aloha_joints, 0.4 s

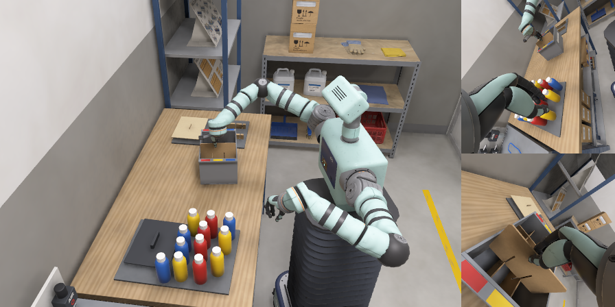R joints 102 63 -104 90 -143 124 -89, 513 -355 202, -4 -6 -100, -1 -100 6, 0, tips 13 34 104, 17 45 105, 3 44 105. L joints 27 100 2 120 147 -79 1, 363 281 341, 4 -4 -100, -50 86 -6, 12, tips 12 -27 105, 17 -52 105, 4 -51 106. Torso joints 304. Base. Camera 608 1200 1307, -9 -80 -60, -99 12 -1
[0.479, 1.739, 0.026, 2.100, 2.569, -1.378, 0.013, 0.15, 0.012, -0.027, 0.105, 0.017, -0.052, 0.105, 0.004, -0.051, 0.106, 1.773, 1.095, -1.815, 1.578, -2.490, 2.161, -1.550, 0.00, 0.013, 0.034, 0.104, 0.017, 0.045, 0.105, 0.003, 0.044, 0.105, 0.304, 0.000, 0.000, 0.000]

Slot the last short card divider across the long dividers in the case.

[0.483, 1.739, 0.022, 2.100, 2.569, -1.378, 0.014, 0.15, 0.012, -0.027, 0.105, 0.018, -0.052, 0.105, 0.004, -0.052, 0.106, 1.747, 1.088, -1.809, 1.576, -2.493, 2.143, -1.526, 0.00, 0.014, 0.048, 0.098, 0.017, 0.036, 0.101, 0.004, 0.039, 0.103, 0.304, 0.000, 0.000, 0.000]
